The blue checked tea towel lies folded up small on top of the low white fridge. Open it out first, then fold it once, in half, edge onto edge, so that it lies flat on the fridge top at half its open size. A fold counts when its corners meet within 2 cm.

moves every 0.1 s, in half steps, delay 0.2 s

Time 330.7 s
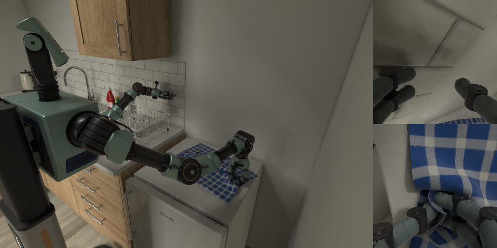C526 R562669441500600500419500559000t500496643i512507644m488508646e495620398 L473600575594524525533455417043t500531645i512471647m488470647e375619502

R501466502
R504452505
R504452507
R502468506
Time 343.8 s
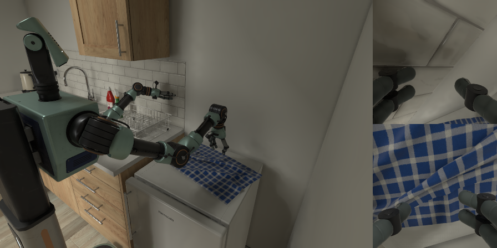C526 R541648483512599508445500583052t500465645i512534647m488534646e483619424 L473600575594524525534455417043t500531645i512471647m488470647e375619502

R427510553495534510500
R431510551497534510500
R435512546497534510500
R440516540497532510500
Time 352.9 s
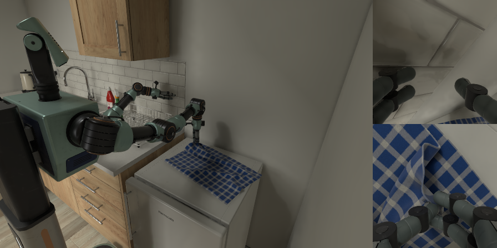C526 R514653515502600502497498600000t500496646i512507648m488497644e470603447 L473600575594524525533455417043t500531645i512471647m488470647e375619502

R515504533519500487500
R515504533520500489500
R514506529518500490500
R511512526518500490500
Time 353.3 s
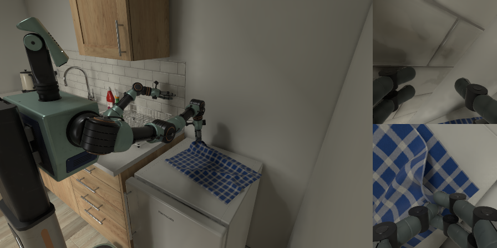C526 R518653523510598515496485599000t500496646i512507648m488497644e469604447 L473600575594524525533455417043t500531645i512471647m488470647e375619502

R508518525518500490500
R506524523516500490500
R506528523516500490500
R504530518516500490500
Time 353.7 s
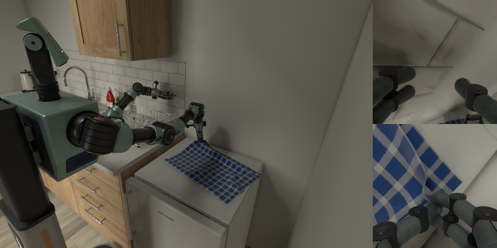C526 R522657529517595527495474596000t500496646i512507648m488497644e468607446 L473600575594524525533455417043t500531645i512471647m488470647e375619502

R503530516518500490500
R502534512518500490500
R501532510516500490500
R501518504
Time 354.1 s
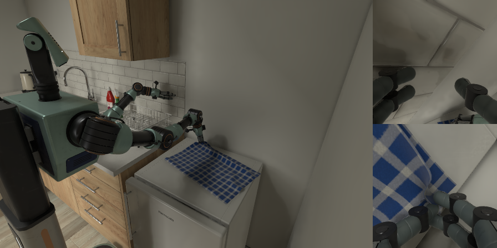C526 R523664534524590537492463593000t500496646i512507648m488497644e467612445 L473600575594524525533455417043t500531645i512471647m488470647e375619502

hold
R499498496502500499500
R497498497
hold
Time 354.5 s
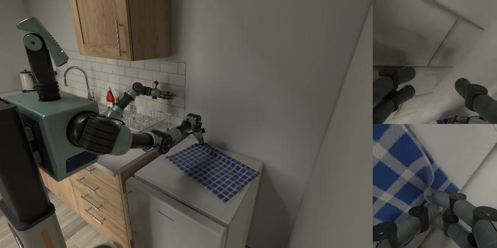C526 R524667535527587542491459591000t500496646i512507648m488497644e465616443 L473600575594524525533455417043t500531645i512471647m488470647e375619502

hold
hold
hold
R497496499
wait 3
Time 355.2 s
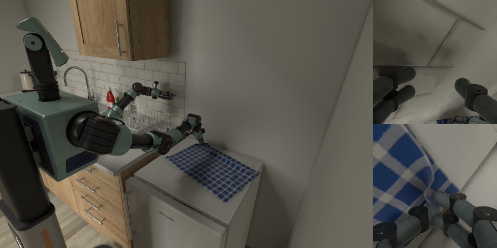C526 R523667535527587542491458590000t500496646i512507648m488497644e465616443 L473600575594524525533455417043t500531645i512471647m488470647e375619502

R499502496
R499506498i500478488m500489494
R498504501502500499500t500516490i500483491m500494496
R496498506504500499500t500505496i500492495m500502500
R496494506503500497500t500491499i500505498m500514502
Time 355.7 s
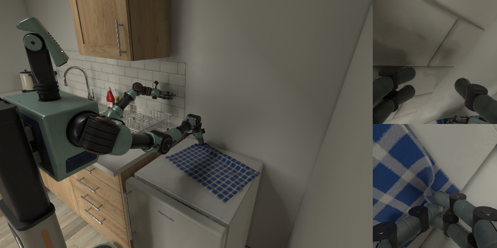C526 R524668536527586543491458590000t500496646i512507648m488497644e465616443 L473600575594524525533455417043t500531645i512471647m488470647e375619502

R496492506503500497500t500495500i500501498m500509502
R495494504505500496500t500487501i500509499m500515503
R497496503506500498500t500491501i500507500
R496498508506500498500t500494501
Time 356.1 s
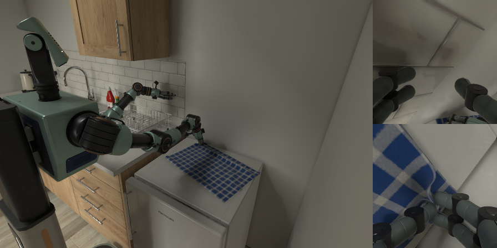C526 R523668537528585544490457590000t500491644i512508646m488505645e465616443 L473600575594524525533455417043t500531645i512471647m488470647e375619502

R498496513507500496500t500499500m500503500
R497498516509500495500
R496496514509500495500
R496496508
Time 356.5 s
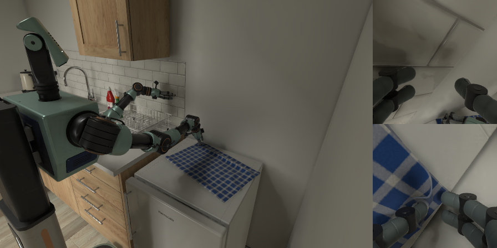C526 R523668540530583548489453588014t500483646i512515646m488515647e464616443 L473600575594524525533455417043t500531645i512471647m488470647e375619502

hold
hold
R499498496
hold
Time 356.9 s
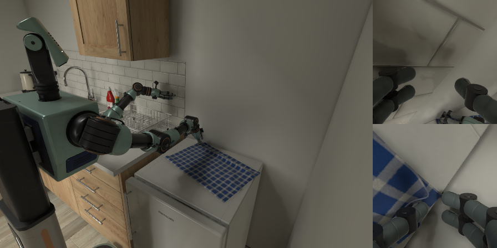C526 R523668542532580551488450586014t500484645i512515646m488515647e463616444 L473600575594524525533455417043t500531645i512471647m488470647e375619502

hold
R499494496
R497482499
R498466501
R497448497496500501500
R496438489492500503500t500498500i500502500m500503500
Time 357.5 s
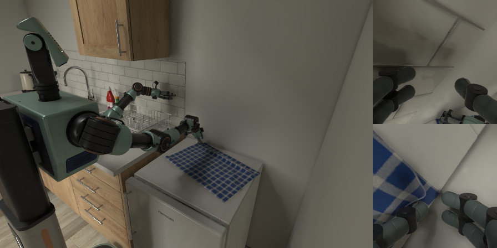C526 R523666543532580551488450586014t500484645i512515646m488515647e464616444 L473600575594524525533455417043t500531645i512471647m488470647e375619502

R494442477487496505500
R493458460482492504500t500496500i500504500m500504500
R491474436477486501500t500494500i500506500m500506500
R487488412475482500500t500496500i500504500m500504500
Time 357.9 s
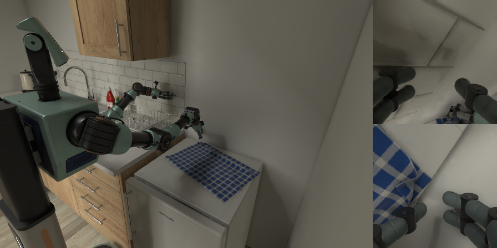C526 R523656541530583547488454588017t500483645i512517646m488517647e464614445 L473600575594524525533455417043t500531645i512471647m488470647e375619502

R484492400477480500500t500492500i500508500m500508500
R483496396476480498500t500496500i500504500m500504500
R484498398478480497500t500490500i500510500m500510500
R483500396480480496500t500497500i500504500m500504500
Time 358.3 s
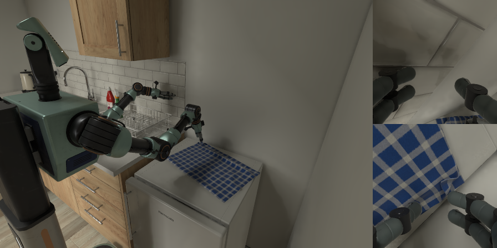C526 R520652524525590536478469592028t500477645i512522646m488522647e464623439 L473600575594524525533455417043t500531645i512471647m488470647e375619502

R483504394484480495500t500490500i500511500m500511500
R481510396487480494500t500497500i500503500m500503500
R481516396489478493500t500489500i500511500m500511500
R483518400491478492500t500497500i500503500m500503500
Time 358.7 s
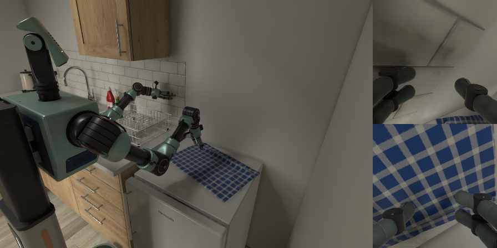C526 R516653500523594526461484591047t500468646i512532646m488532647e463634428 L473600575594524525533455417043t500531645i512471647m488470647e375619502

R483518402493478492500t500489500i500511500m500511500
R484514404493480492500t500497500i500503500m500503500
R483512408492482494500t500489500i500511500m500511500
R483512415492484494500t500497500i500503500m500503500
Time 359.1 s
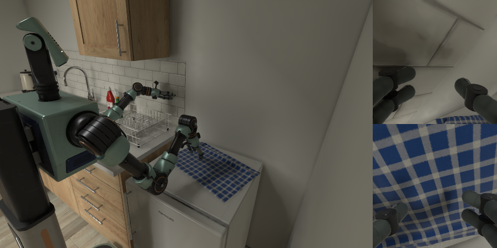C526 R512656479525594525447492584063t500459646i512539647m488539647e462645411 L473600575594524525533455417043t500531645i512471647m488470647e375619502

R484512417492484494500t500489500i500511500m500511500
R486510422494486496500t500485500i500516500m500516500
R491504450495492498500t500482500i500518500m500518500
Rt500488500
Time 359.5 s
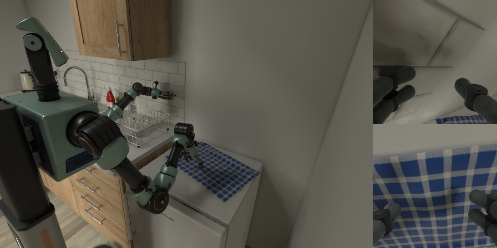C526 R509659461526594523437499577080t500451646i512548647m488548647e465649390 L473600575594524525533455417043t500531645i512471647m488470647e375619502

Rm500506499
R497500503500500500500
hold
R499502498501500502500
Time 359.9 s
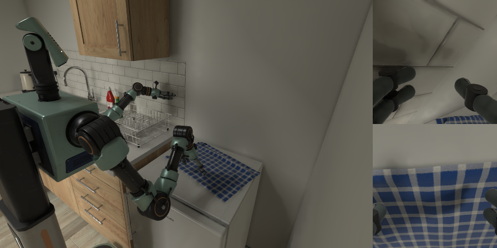C526 R508660457526594522435500576109t500436646i512563647m488563647e467648383 L473600575594525525534455417043t500531645i512471647m488470647e375619502

R501520504498500507500
R504538511494500515500
R504542511491500516500
R502534506487500513500
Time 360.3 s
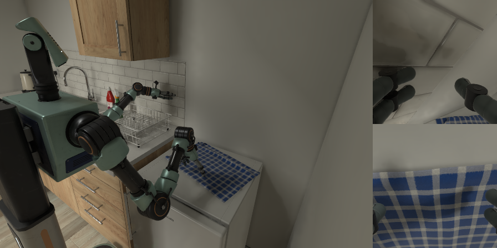C526 R509663457523595521435499576110t500436646i512563647m488563647e467648383 L473600574594524525533455417043t500531645i512471647m488470647e375619502

R498524501492500507500
R497516499
hold
hold
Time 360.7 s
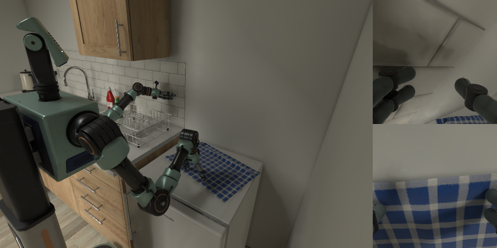C526 R509670459515598515435498576110t500436646i512563647m488563646e466648388 L473600575594524525534455417043t500531645i512471647m488470647e375619502

hold
hold
Rt500499499
hold
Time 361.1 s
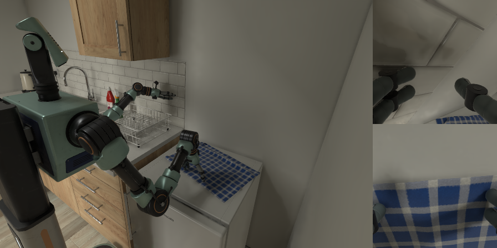C526 R509671459515598515435498576110t500436646i512563647m488563646e465649387 L473600574594524525533455417043t500531645i512471647m488470647e375619502

R499500498
R499502498
R496502495
R490500491500498500500
R483500482500496500500t500500501
R478500474498494501500
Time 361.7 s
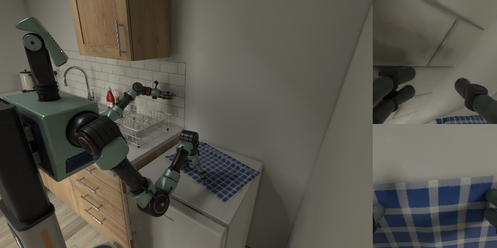C526 R509671458515598515435498576111t500435645i512564647m488563646e465649387 L473600575594524525533455417043t500531645i512471647m488470647e375619502

R471500465498492501500
R465502461500492500500
R462502458500490500500
R462502458501490502500
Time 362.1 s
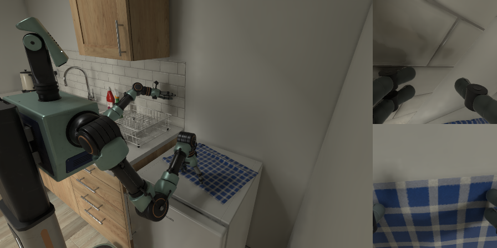C526 R505671454514598515432498573111t500435646i512564647m488563646e465649381 L473600575594524525533455417043t500531645i512471647m488470647e375619502

R465502461499490503500
R469502466498492501500t500501500
R476502472500494500500
R483502481i500499500
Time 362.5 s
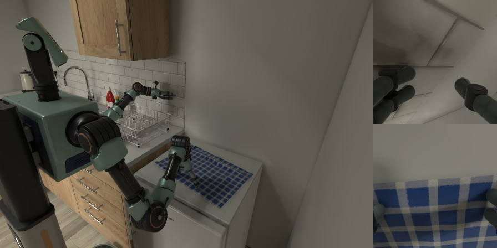C526 R498671446513598517427498569111t500435646i512564647m488563646e465648369 L473600574594524525533455417043t500531645i512471647m488470647e375619502

R490500489
R494500494499498503500t500500499
hold
hold
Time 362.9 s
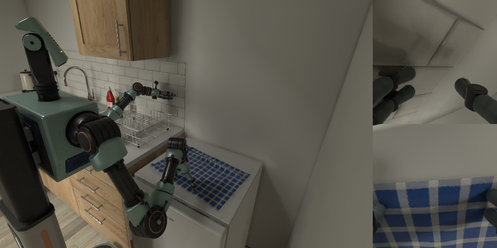C526 R494671442513598517425498567111t500436646i512564646m488563646e465646363 L473600574594524525533455417043t500531645i512471647m488470647e375619502

hold
R505472502503502497500
R516448509506502494500
R532450521508502493500t500500501
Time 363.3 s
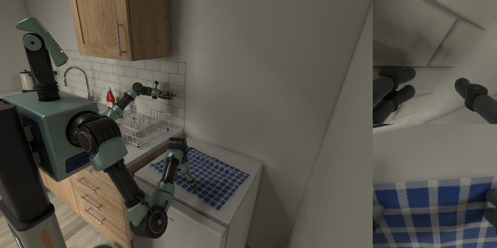C526 R494671442512598517425498566111t500435645i512563646m488563646e466646362 L473600575594524525533455417043t500531645i512471647m488470647e375619502

R550468529505504496500
R571480539504506499500
R588486548502506499500
R596490552502506499500
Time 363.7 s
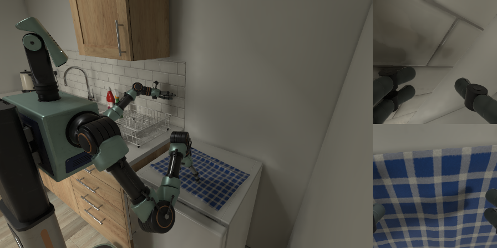C526 R501663446516597521426498568111t500435645i512563646m488563646e473643366 L473600574594524525533455417043t500531645i512471647m488470647e375619502

R595494554500506500500
R590500554494504502500
R587504555489504506500
R578510554488504508500
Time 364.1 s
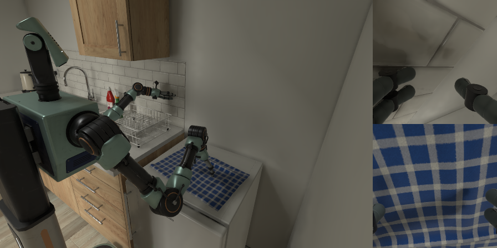C526 R521661457516597520430497571111t500435646i512563646m488563646e479640381 L473600575594525525534455417043t500531645i512471647m488470647e375619502

R571514552488504508500
R559522548489504506500
R543530540491502505500
R530530532
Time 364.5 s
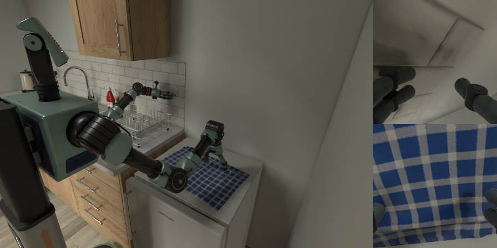C526 R537663466511599513431498573111t500435646i512563646m488564646e483632404 L473600575594525525534455417043t500531645i512471647m488470647e375619502

R521522524
R518512521
R517504519
R519500523
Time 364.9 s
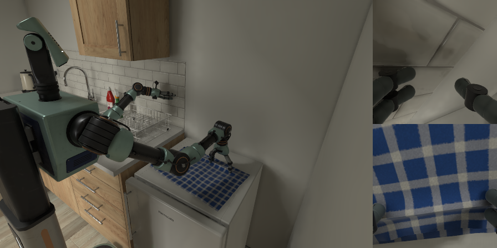C526 R546669475506599508432498574111t500435646i512563646m488564646e485624416 L473600575594524525534455417043t500531645i512471647m488470647e375619502

R519498525i500501500
R519496525
R518494521501500497500
R510476522503500497500
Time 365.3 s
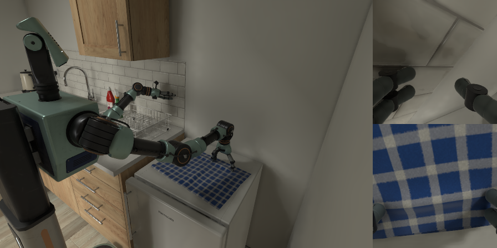C526 R551670480507599508432499574111t500435646i512563646m488564646e487615423 L473600575594524525534455417043t500531645i512471647m488470647e375619502

R497456522
R474454522
R448466522
R424482526498500501500
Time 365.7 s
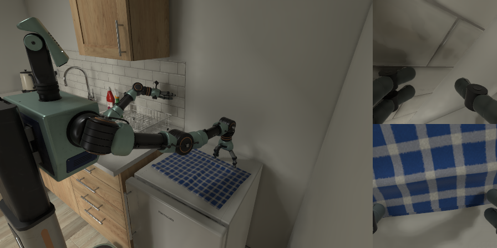C526 R554666485508599509432499574111t500435646i512564646m488564646e488606428 L473600575594524525534455417043t500531645i512471647m488470647e375619502

R410486529
R404490529
R405494526497500503500
R409500523
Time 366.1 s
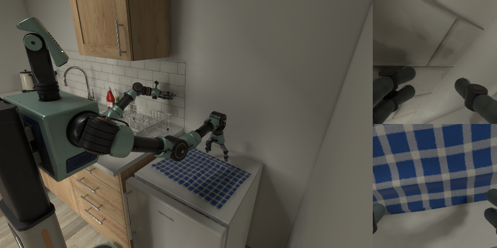C526 R541661491508599509432499574111t500435646i512564646m488564646e481617429 L473600575594524525533455417043t500531645i512471647m488470647e375619502

R412502520497500503500
R417508516497500503500
R420510513497500503500
R443510507497500503500
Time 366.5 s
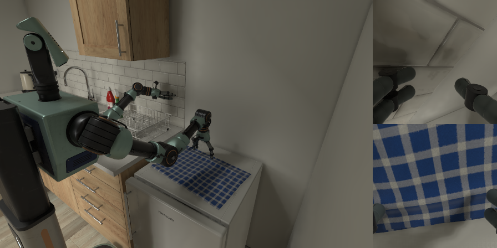C526 R521661497507600507432499574111t500435646i512564646m488564646e471625431 L473600575594524525533455417043t500531645i512471647m488470647e375619502

R475504502
hold
hold
hold
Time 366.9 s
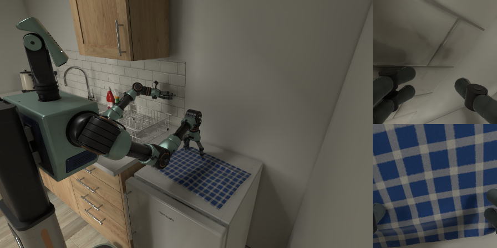C526 R510663499505600505432500574111t500435646i512564646m488564646e464629433 L473600575594524525533455417043t500531645i512471647m488470647e375619502

hold
R492512507
R486526513
R486530513
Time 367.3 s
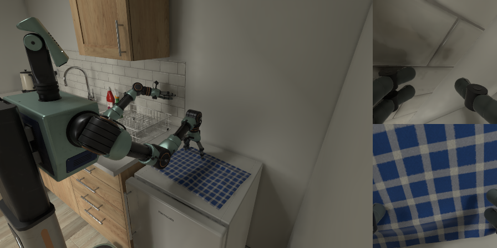C526 R510664499505600505432499574111t500435646i512564646m488564646e464629433 L473600575594524525533455417043t500531645i512471647m488470647e375619502

R492524509
R498514507
R499504509
R501498516
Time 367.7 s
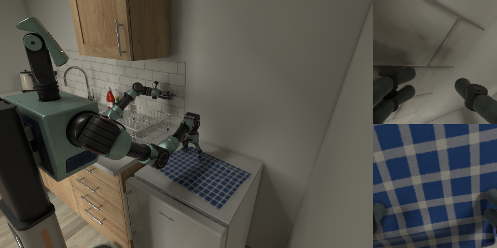C526 R508669502505600505432500574111t500435646i512564646m488564646e462629434 L473600575594524525533455417043t500531645i512471647m488470647e375619502

R502498525
R504498530
R504496530
R504496530
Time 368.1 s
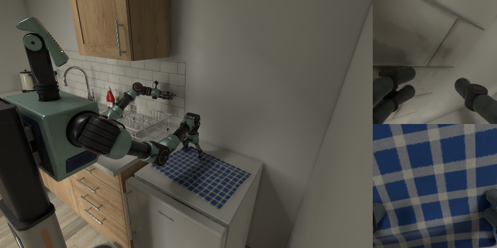C526 R509670505505600505432500574111t500435646i512564646m488564646e463626437 L473600575594524525533455417043t500531645i512471647m488470647e375619502

R504496530
R503496528
R503496528
R503496527
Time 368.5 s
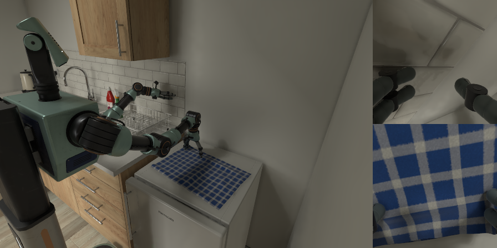C526 R510670513505600505432500574111t500435646i512564646m488564646e464618442 L473600575594524525534455417043t500531645i512471647m488470647e375619502

R503492520
R500480513
R499466504
R499450492
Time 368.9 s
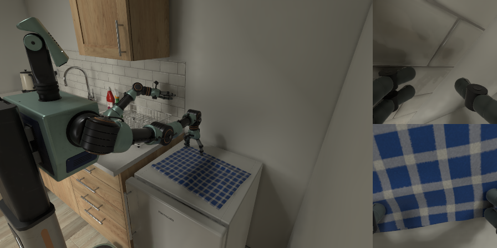C526 R511670519505600505432500574111t500435646i512564646m488564646e467606447 L473600575594524525534455417043t500531645i512471647m488470647e375619502

R501442478
R500458477
R499480485
hold
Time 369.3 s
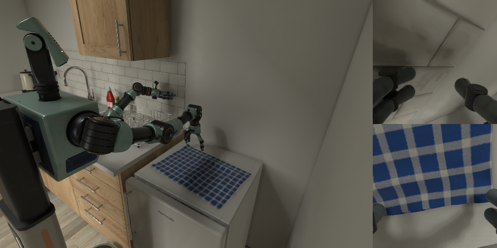C526 R512663519505600505432499574111t500435646i512564646m488564646e467607447 L473600575594524525533455417043t500531645i512471647m488470647e375619502

hold
R493522504501500497500
R487546511503500497500
R486548509
